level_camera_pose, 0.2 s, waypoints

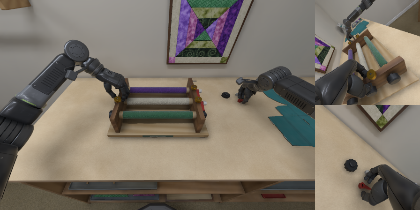R 472 443 492, 12 99 -3, 21 0 98, 31, tips 15 24 124, 24 72 126, 7 68 125, -10 40 66, -21 39 60. L -171 355 399, 1 100 0, -100 1 -2, 12, tips 13 -35 123, 18 -61 126, 6 -62 126, -10 -43 56, -22 -42 50. Base. Head 0 36. Camera 461, 0 70 71, 100 0 0
R618611373512599497521500598031t500500500i500500500m500500500r500500500l500500500 L457589350501600500400501498012t500500500i500500500m500500500r500500500l500500500 B500500500 E500500

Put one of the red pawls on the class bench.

R615603373502600498521502598044t500491500i500508499m500510500r500501499l500499500 L457589350500600500400500499000t507458475i501526488m499522488 E499500
